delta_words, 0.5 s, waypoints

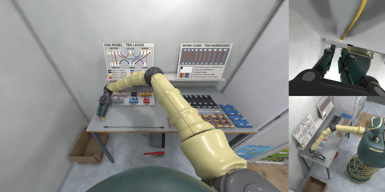R -332 583 480, -7 32 -94, 100 0 -7, 20. Base. Head -18 40. Camera 639, 0 64 77, 100 0 0

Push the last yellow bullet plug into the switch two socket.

R right 2 down 27 near 1 cw 1 B500500500
